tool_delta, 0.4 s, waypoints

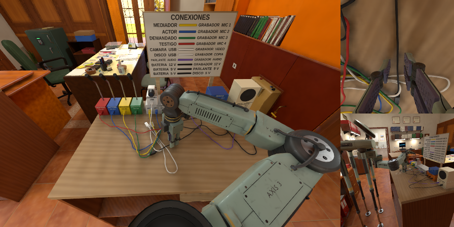R 9 474 351, 0 100 1, 51 1 -86, 26. Base. Head 0 41. Camera 506, 0 66 75, 100 0 0

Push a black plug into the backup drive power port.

R500500514500500500500 B500500500
